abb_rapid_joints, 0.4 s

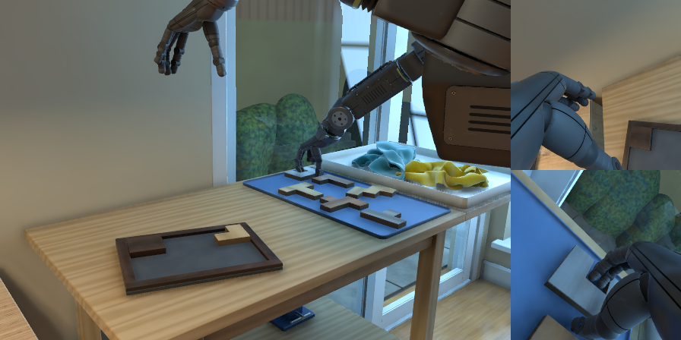R joints 73 69 -113 62 83 -17 28, 524 -576 830, 0 0 -100, 94 -34 0, 44, tips 13 11 105, 20 67 105, 5 68 105, -9 34 55, -18 32 50. L joints 113 17 -98 103 73 -81 88, 513 -25 1144, 0 0 -100, -100 0 0, 81, tips 13 10 103, 18 -89 104, 3 -90 105, -11 -90 102, -24 -88 86. Torso joints 770. Base. Camera 44 646 1204, 45 -85 -27, -88 -47 1
T_ROB_R: MoveAbsJ [72.7,68.7,-112.8,62.5,83.2,-17.1,28.0], vmax, fine, tool0;
T_ROB_R: g_MoveTo 43.9;
T_ROB_R: Set_thumb [12.7,10.9,104.5];
T_ROB_R: Set_index [19.9,67.3,105.3];
T_ROB_R: Set_middle [5.5,67.6,105.2];
T_ROB_R: Set_ring [-8.6,33.8,55.5];
T_ROB_R: Set_little [-18.1,32.4,50.3];
T_ROB_L: MoveAbsJ [112.5,17.4,-98.3,102.9,73.5,-81.1,87.9], vmax, fine, tool0;
T_ROB_L: g_MoveTo 80.6;
T_ROB_L: Set_thumb [12.6,10.3,103.3];
T_ROB_L: Set_index [17.7,-89.0,104.3];
T_ROB_L: Set_middle [3.3,-89.5,105.3];
T_ROB_L: Set_ring [-10.5,-90.1,102.1];
T_ROB_L: Set_little [-23.7,-87.9,85.7];
Set_torso [770.1];
Set_base [0.0,0.0,0.0];

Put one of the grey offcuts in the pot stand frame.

T_ROB_R: MoveAbsJ [72.2,68.4,-112.7,62.0,83.5,-16.7,27.9], vmax, fine, tool0;
T_ROB_R: g_MoveTo 26.2;
T_ROB_R: Set_thumb [12.7,20.1,104.5];
T_ROB_R: Set_index [19.9,60.1,105.3];
T_ROB_R: Set_middle [5.5,60.3,105.2];
T_ROB_R: Set_ring [-8.7,33.9,54.7];
T_ROB_R: Set_little [-17.9,32.3,50.2];
Set_base [0.1,-0.2,0.0];
